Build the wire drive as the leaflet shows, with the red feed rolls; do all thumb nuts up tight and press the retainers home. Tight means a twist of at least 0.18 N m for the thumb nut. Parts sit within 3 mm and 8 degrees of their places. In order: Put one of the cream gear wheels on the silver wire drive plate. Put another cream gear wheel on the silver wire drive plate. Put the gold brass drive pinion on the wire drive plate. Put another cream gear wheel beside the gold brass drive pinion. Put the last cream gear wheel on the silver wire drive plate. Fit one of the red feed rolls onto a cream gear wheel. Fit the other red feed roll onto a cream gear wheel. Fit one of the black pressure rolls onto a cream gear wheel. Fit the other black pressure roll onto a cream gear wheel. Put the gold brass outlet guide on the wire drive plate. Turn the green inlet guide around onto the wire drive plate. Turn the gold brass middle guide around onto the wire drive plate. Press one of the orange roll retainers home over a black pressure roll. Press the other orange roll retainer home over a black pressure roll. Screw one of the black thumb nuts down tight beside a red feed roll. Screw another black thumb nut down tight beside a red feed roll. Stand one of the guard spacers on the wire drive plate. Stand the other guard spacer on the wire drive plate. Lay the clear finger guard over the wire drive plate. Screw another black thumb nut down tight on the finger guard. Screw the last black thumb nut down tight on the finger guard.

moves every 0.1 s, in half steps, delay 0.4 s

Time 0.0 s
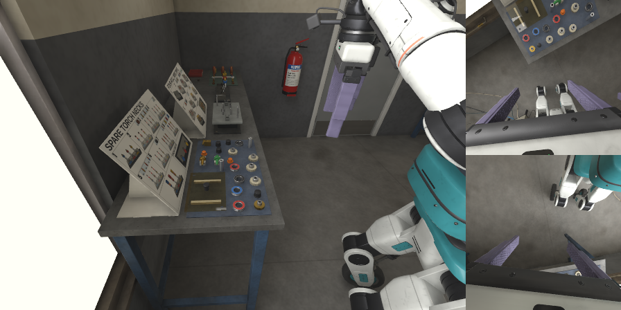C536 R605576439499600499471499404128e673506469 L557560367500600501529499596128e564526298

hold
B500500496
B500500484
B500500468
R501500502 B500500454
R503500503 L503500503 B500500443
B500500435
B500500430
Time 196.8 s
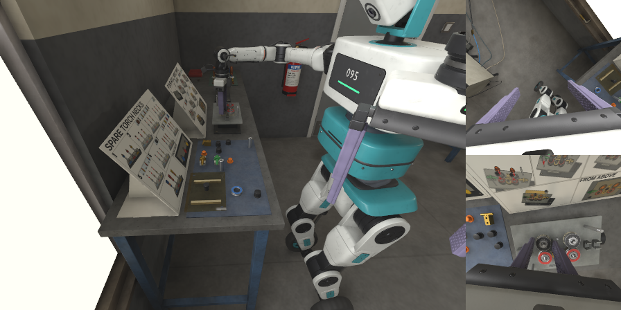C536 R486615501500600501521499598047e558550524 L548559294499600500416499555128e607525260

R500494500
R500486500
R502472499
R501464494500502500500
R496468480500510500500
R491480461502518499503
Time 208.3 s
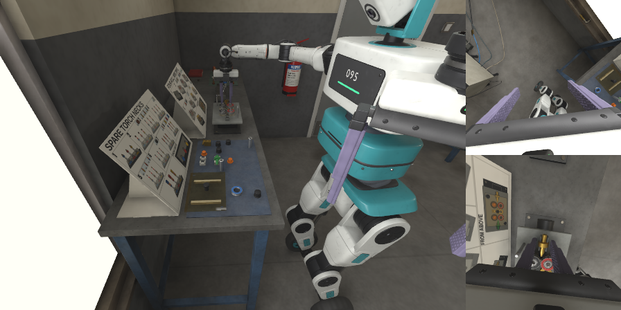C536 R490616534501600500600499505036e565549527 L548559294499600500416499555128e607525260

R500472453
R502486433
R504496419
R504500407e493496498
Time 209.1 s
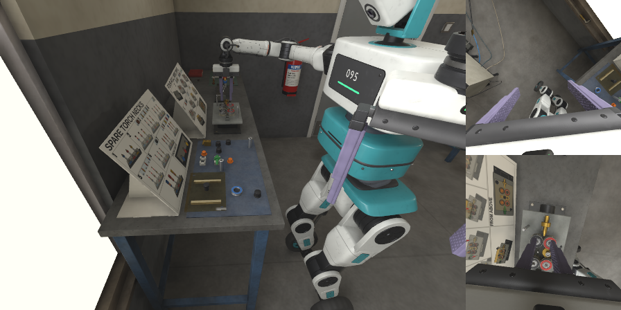C536 R490607520501600500600499505036e565547527 L548559294499600500416499555128e607525260

R499500398
R495504399
R490512400e449510469
R489518401
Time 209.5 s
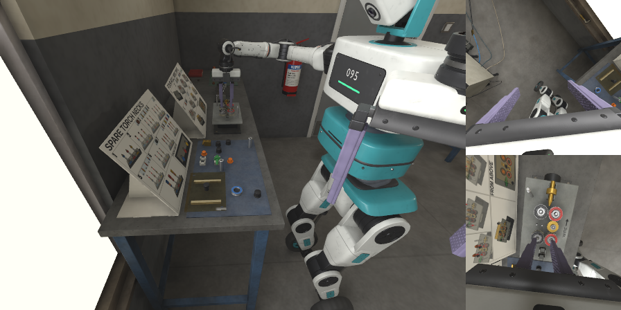C536 R491607498501600500600499505036e561548525 L548559294499600500416499555128e607525259

R486518401
R485518399
R484518402498500501504
R484520405
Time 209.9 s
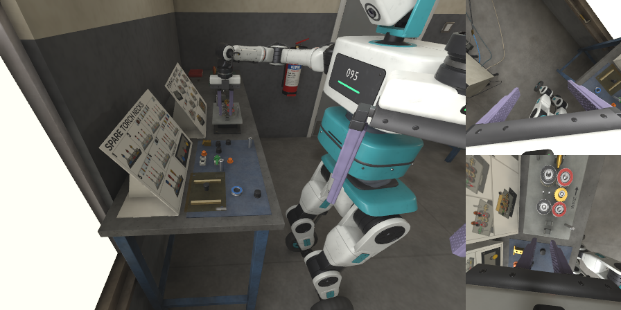C536 R490608476501600500600499505036e551551519 L548559294499600500416499555128e607525260

R484520405
R485518406500500500497
R487514412
R488516425
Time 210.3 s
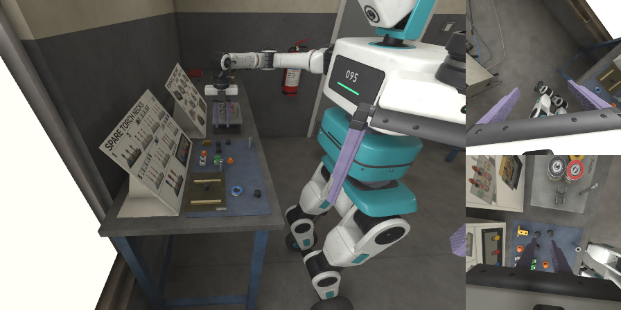C536 R487612454501600500600499505036e538555508 L548559294499600500416499555128e607526260

R488522438
R493538459
R496552480
R499552493
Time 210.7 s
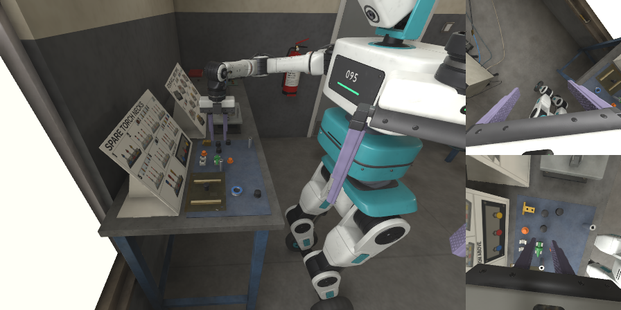C536 R484616434502600500600498505040e528558494 L548559294499600500416499555128e607526260

R500542497
R500534500
R500528500
R500522500
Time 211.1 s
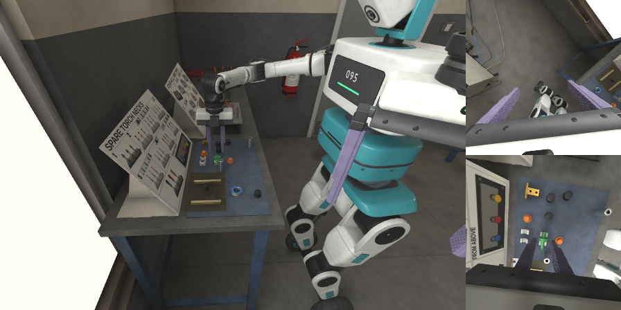C536 R482624424502600500600498505037e525562486 L548559294499600500416499555128e607526260

R500516500
hold
hold
R500500500500500500492
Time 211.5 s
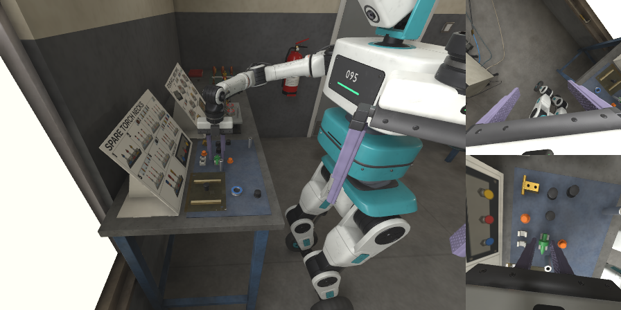C536 R482632424501600500600499505037e525565485 L548559294499600500416499555128e607526260

hold
hold
hold
R500500500500500500492
hold
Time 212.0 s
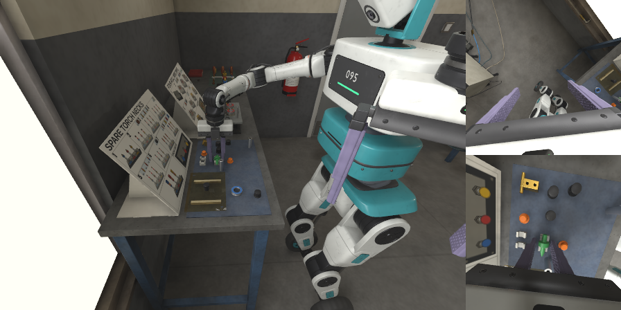C536 R482634424501600500600499505037e526566485 L548559294499600500416499555128e607526260

R500500500
hold
R500500500500500500492
hold
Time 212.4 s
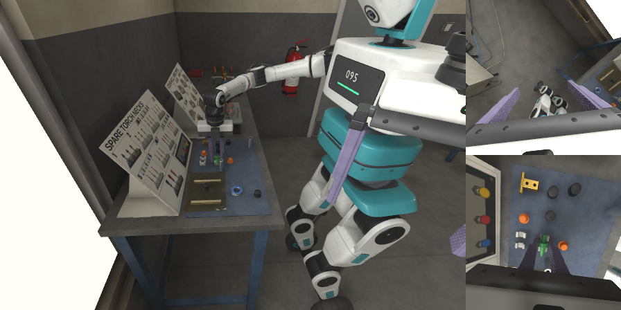C536 R482634424501600500600499505027e526566485 L548559294499600500416499555128e607526260

hold
R500492500
R500486500
R500478500
R501472502
R500464500
R500462497
R500470497
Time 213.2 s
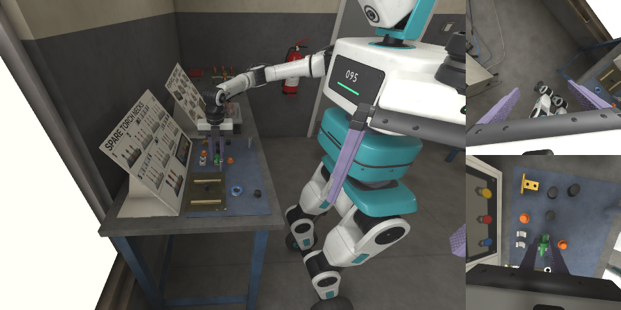C536 R482632424501600500600499505027e526566485 L548559294499600500416499555128e607526260

R500482500
R500492500
hold
hold
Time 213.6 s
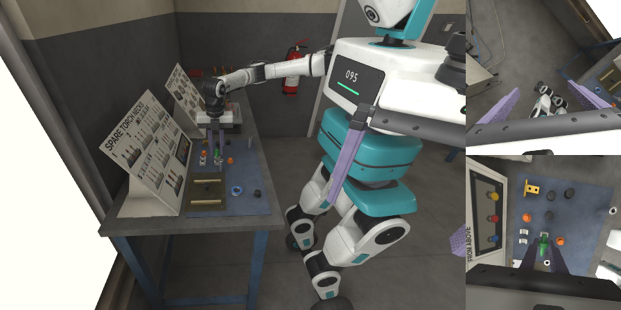C536 R482625424501600500600499505027e525563486 L548559294499600500416499555128e607526260

hold
R503498503500496500500
R502494506500492500500
R502492512500484500500
R501488514500476500500
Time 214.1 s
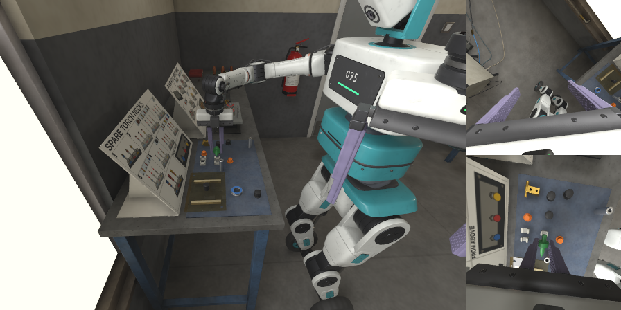C536 R482623424501600500600499505027e524562486 L548559294499600500416499555128e607526260

R501484517500470500500
R502482522500466500500
R503482523500462500500
R503480523500462500500
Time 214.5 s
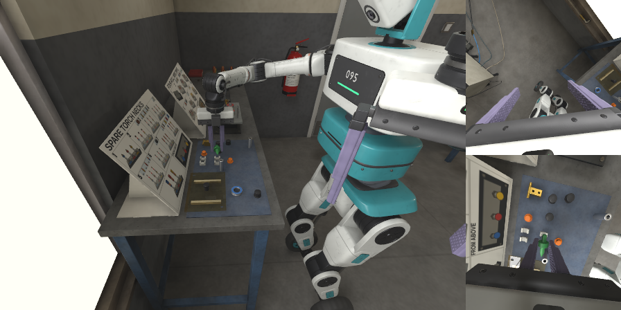C536 R483622425501600500599499514027e525561487 L548559294499600500416499555128e607526260

R502480522500462500500
R502480522500462500500
R502480522499464498500
R503480523500464500500
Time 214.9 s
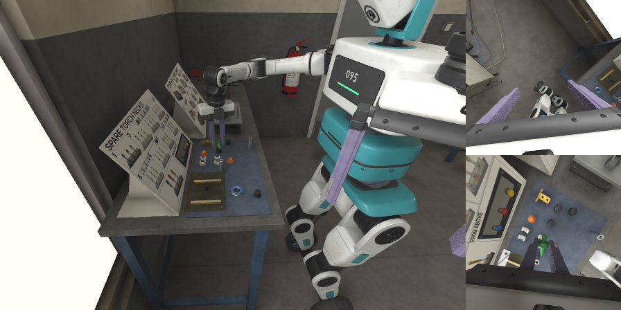C536 R483618430501600500592499540027e526559491 L548559294499600500416499555128e607526260

R502480522500462500500
R502482522502462499500
R502484522502462499500
R503486523500462500500
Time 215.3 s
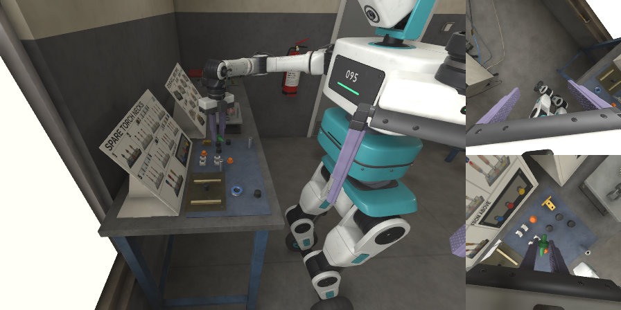C536 R484613435501600500577499564027e528556495 L548559294499600500416499555128e607526260

R505488525500462500500
R506492526500462500500
R504498527500464500500
R504500530500464500500e516488523
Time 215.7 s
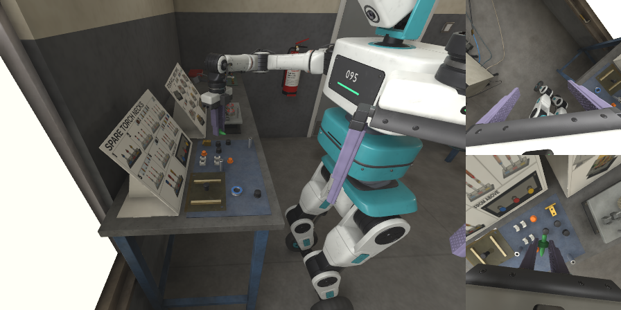C536 R484610439501600501555498583027e529554498 L548559294499600500416499555128e607526260

R505500532500462500500
R505498532500462500500
R506500529500462500500
R504500527500462500500
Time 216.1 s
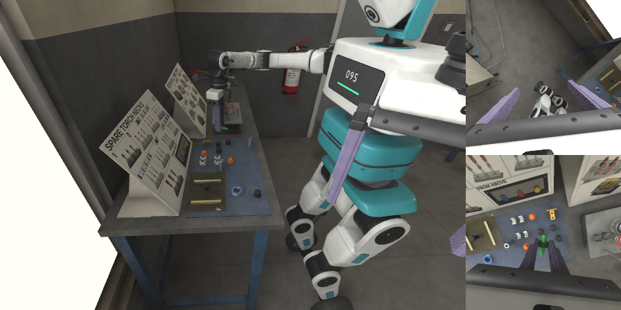C536 R485608445501600501530499595027e532553502 L548559294499600500416499555128e607526260

R504498527500462500500
R506498529502462499500
R507500531502462499500
R507500531500462500500
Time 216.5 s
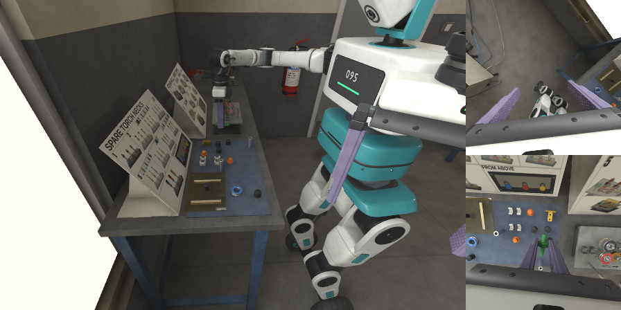C536 R487608452500600501501499600027e536551507 L548559294499600500416499555128e607526260

R506500529500464500500
R504500530500464500500
R504498530500462500500
R504498530500462500500
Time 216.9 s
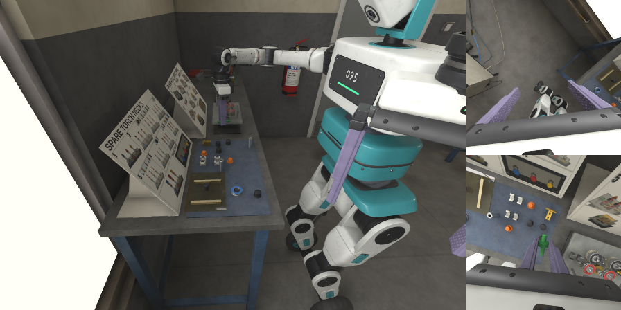C536 R488608458500600502472498596027e540551511 L548559294499600500416499555128e607526260

R504500530500462500500
R504500527500462500500
R506498526500462500500
R506498526502462499500
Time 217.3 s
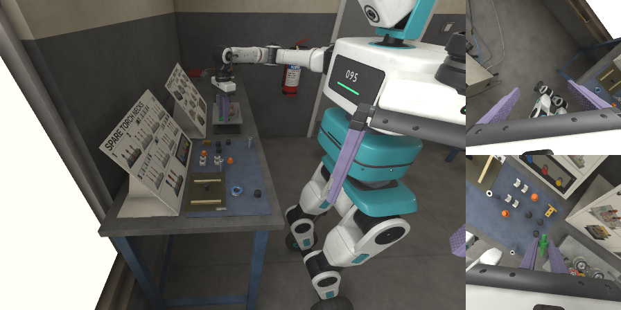C536 R489608465499600501446499584027e544550515 L548559294499600500416499555128e607526260

R506498529502462499500
R504500530500462500500
R504500530500464500500
R504502530500464500500
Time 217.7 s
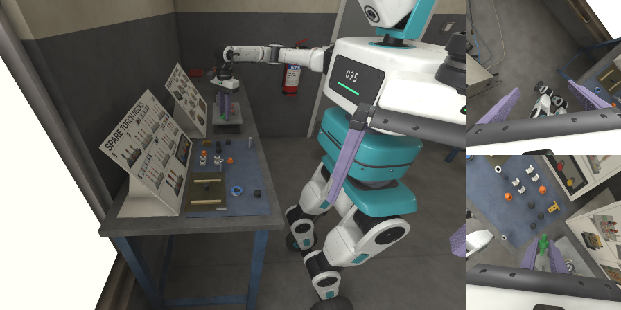C536 R490608471499600501424498566027e548550518 L548559294499600500416499555128e607526260

R504504530500462500500
R504508527500462500500
R506510529500462500500
R504510530500464500500
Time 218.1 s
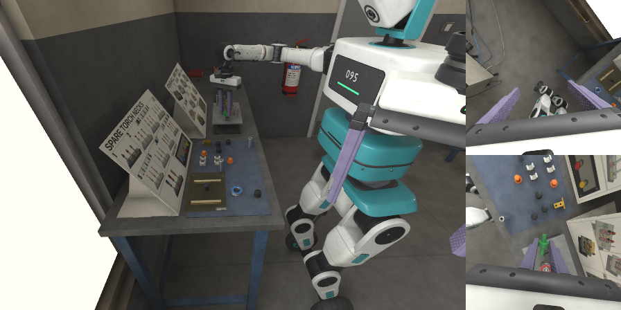C536 R491607478499600501409498542027e552549520 L548559294499600500416499555128e607526260

R503508526502468499500
R504506520502474499500
R503504513500482500500
R502502509500488500500
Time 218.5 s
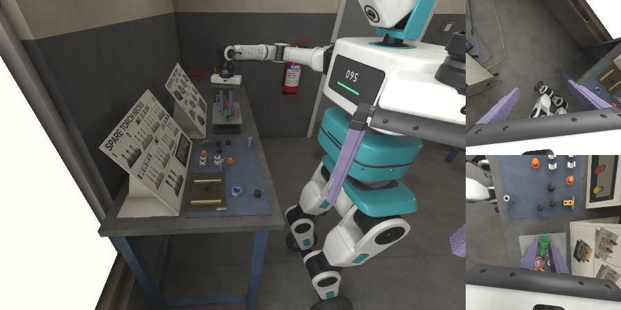C536 R492609484498600500401498514027e556549523 L548559294499600500416499555128e607526260

hold
hold
hold
R499504498
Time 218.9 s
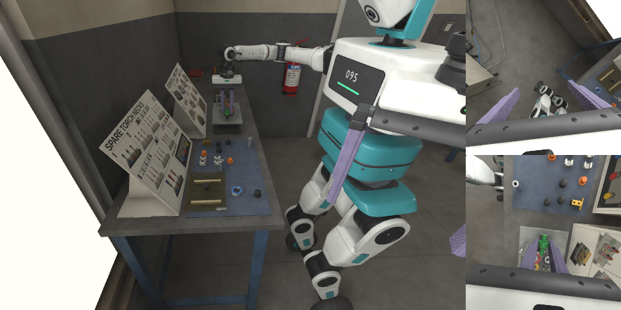C536 R493610488499600500400499497027e558549524 L548559294499600500416499555128e607526260

R497506500
R498508501
R500510500
R500510500
R500510500
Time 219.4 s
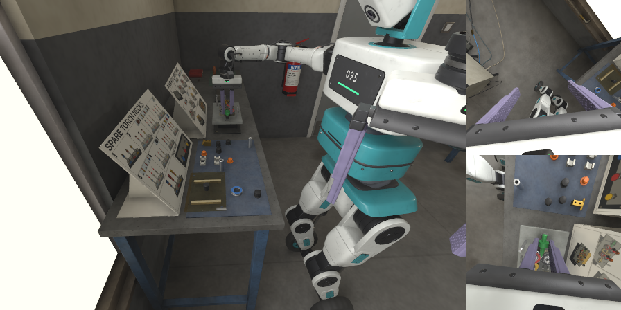C536 R493611488499600501400499495027e558549524 L548559294499600500416499555128e607526260

R500510500
R500512500
R500510500
R500508500
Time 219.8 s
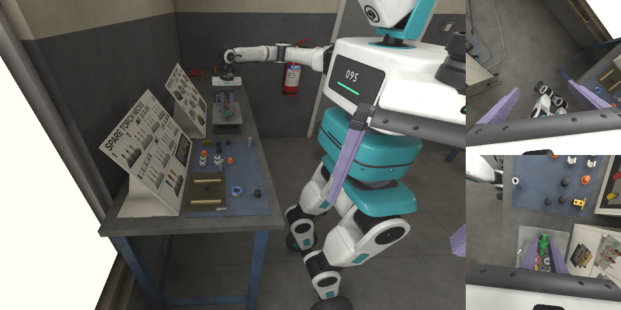C536 R492613488499600500400499495027e558549524 L548559294499600500416499555128e607526260

R500506500
R500506500
hold
hold
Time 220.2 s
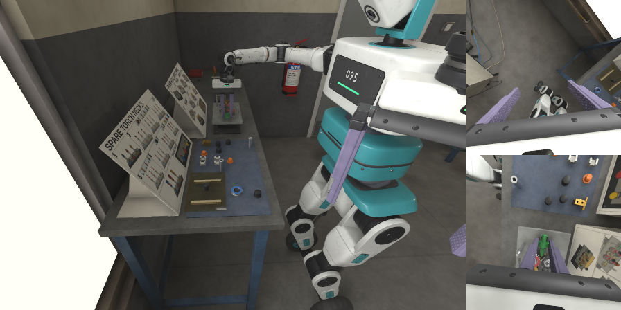C536 R492615488499600500400499495027e558550524 L548559294499600500416499555128e607526260

R500502500500500500515
R500502500500500500509
hold
hold
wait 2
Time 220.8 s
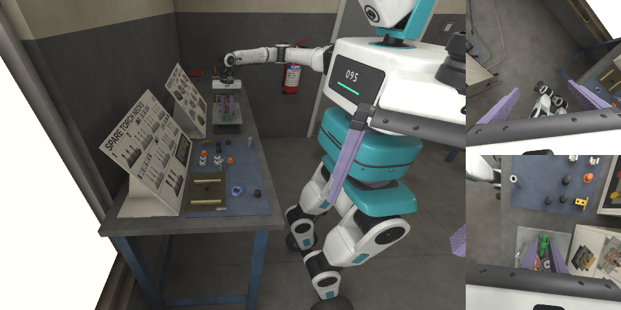C536 R492616488499600500400499495027e558550524 L548559294499600500416499555128e607526260

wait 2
R499494498
R499484498
R500472500
R499464498500498500500e497486500
R495468494500490500500
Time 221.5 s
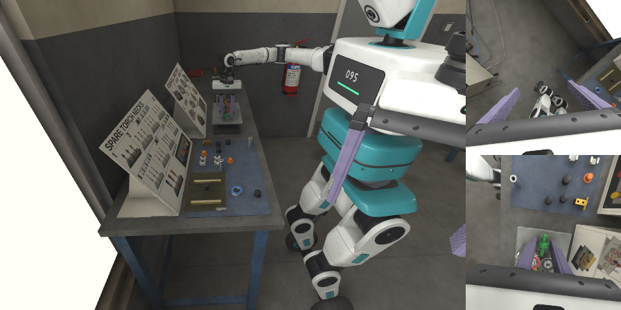C536 R492616488499600500400499495036e558550524 L548559294499600500416499555128e607526260

R490478488500482500500
R486494483500474500500
R486504480500470500503
R484510477500468500500
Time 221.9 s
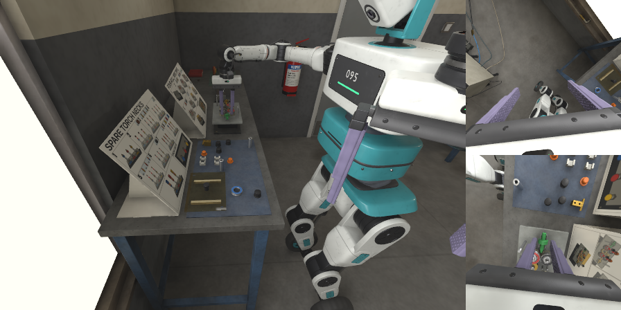C536 R492610488499600500400499494036e558548524 L548559294499600500417499555128e607525260

R481510474500466500497
R481508474500464500500
R481508474500466500500
R482508471500466500500
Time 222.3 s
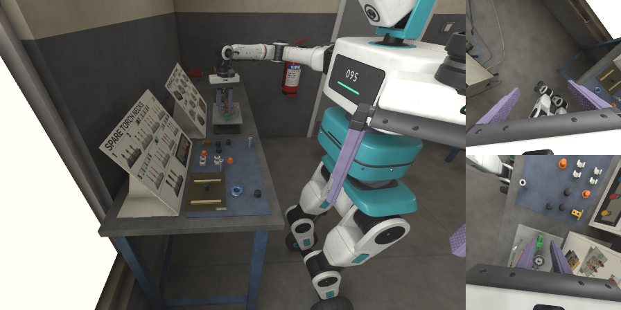C536 R489609484499600500403499474037e554548522 L548559294499600500416499555128e607525260

R482506471500466500500
R481506474500464500500
R481508474500464500500
R481508474500466500500
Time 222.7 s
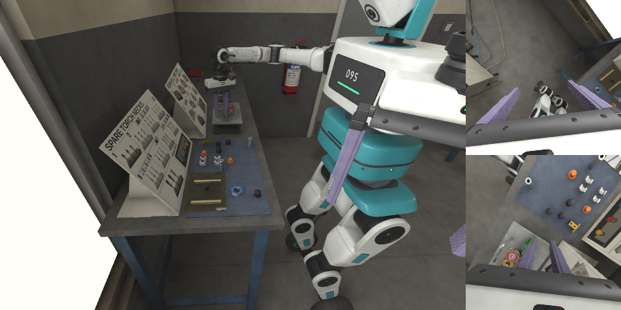C536 R485611478499600500414499450033e549550518 L548559294499600500416499555128e607525260

R481508474500466500497
R484508474498466501500
R484508474500466503496
R483508476501466502506
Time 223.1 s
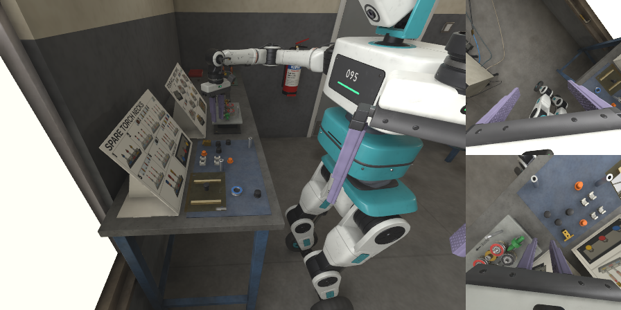C536 R481612472500600499430499428033e544551514 L548559294499600500416499555128e607525260

R481508474500466500500
R481508474500466500500
R483506473500464500500
R481506474500466500500
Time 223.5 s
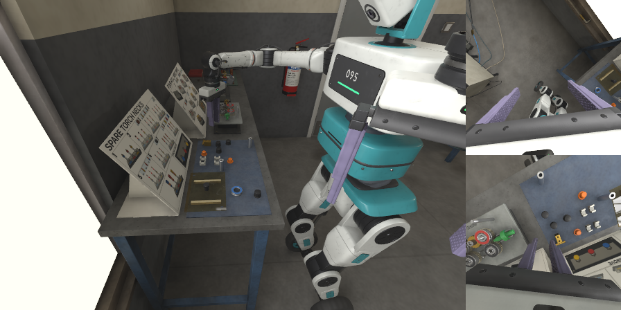C536 R477614467499600499451499413029e539552510 L548559294499600500416499555128e607525260

R481506477500468500500
R484508480500470500503
R486512483500476503500
R490530488500484503500
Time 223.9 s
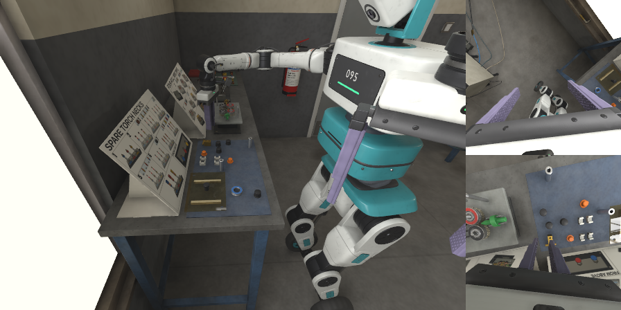C536 R473616461500600499476499403029e535553505 L548559294499600500416499555128e607525260

R495548491500490500500
R499550496500496500495
R500540500
R500532500500500500500
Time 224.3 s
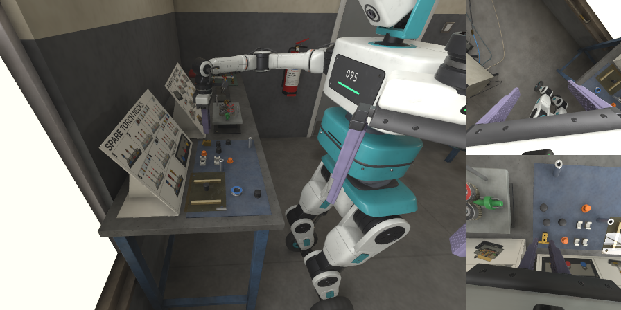C536 R470618457499600499496499400032e531553500 L548559294499600500416499555128e607525260

R499526498500500500505
R502520499
R500514500
R500508500
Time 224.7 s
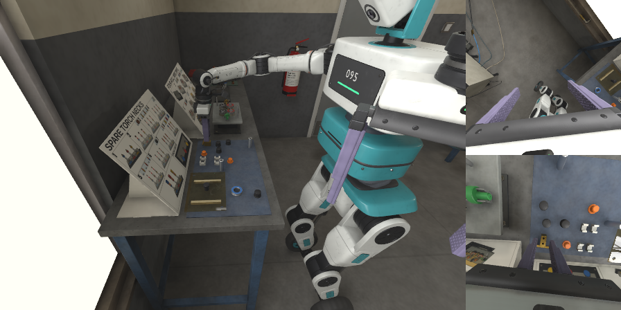C536 R470628456500600499499499400029e531557499 L548559294499600500416499555128e607525260

hold
hold
hold
R498500501500500500492
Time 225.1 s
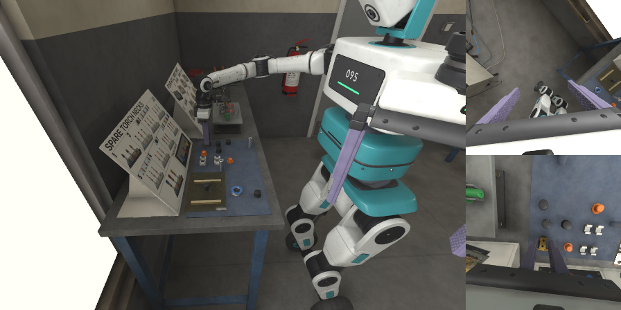C536 R470632456500600499499499400027e531559498 L548559294499600500416499555128e607525260

hold
hold
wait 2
R500498500500500500492
hold
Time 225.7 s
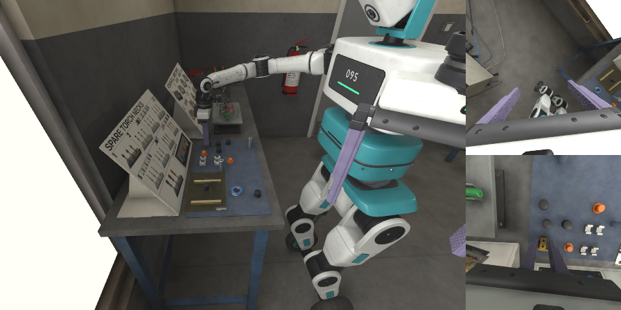C536 R470632456500600499499499400027e531559498 L548559294499600500416499555128e607525260

hold
R500500500
R500500500500500500494
hold
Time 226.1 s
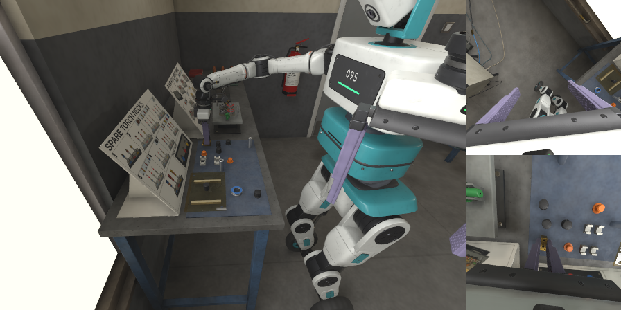C536 R470632456500600499499499400016e531559498 L548559294499600500416499555128e607525260

hold
R500494500
R500490500
R500482500
R500478500
R500470500
R500464500
R500462500
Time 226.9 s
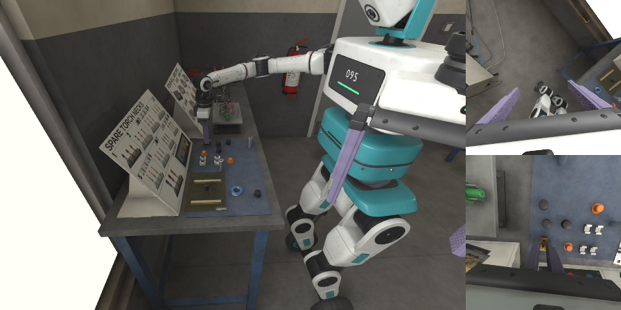C536 R470631456500600499499499400015e531559498 L548559294499600500416499555128e607525260

R500468500
R498478501
R498486501
R500492500
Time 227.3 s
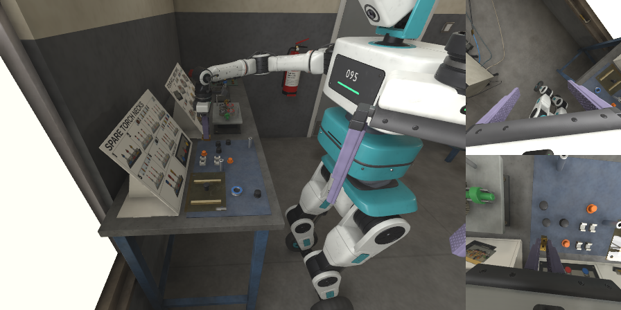C536 R469624456500600499499499400015e531556499 L548559294499600500416499555128e607525260

hold
R500500500
hold
hold
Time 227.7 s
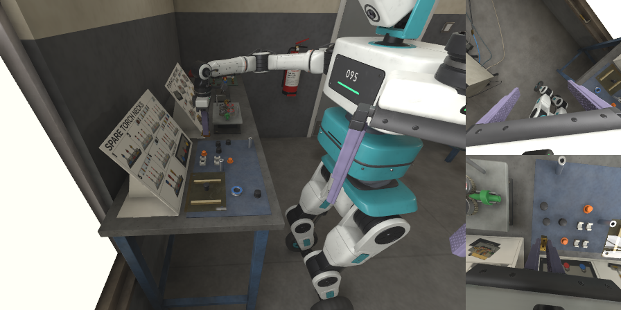C536 R469620456500600499499499400015e531554499 L548559294499600500416499555128e607525260

hold
R501496502500504500500
R503494503500508500500
R502488506500514500500
R504484507500522500500
R506480511500530500500
